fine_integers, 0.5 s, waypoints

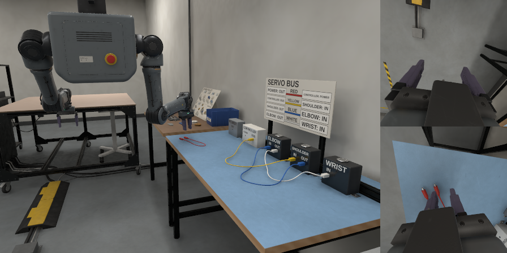R 358 -520 872, 8 -9 -99, 30 -95 11, 32. L 611 239 901, 0 0 -100, 0 -100 0, 94. Base. Camera -1218 -35 1263, 93 -30 -23, -31 -95 -1
35816,-52002,87196,30003,4709,967,3194,61116,23858,90131,31414,3,0,9400,0,0,0

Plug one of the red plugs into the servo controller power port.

34470,-50777,87282,30037,6154,847,3194,61121,23854,90194,31414,1,3,9400,-38,4,-3
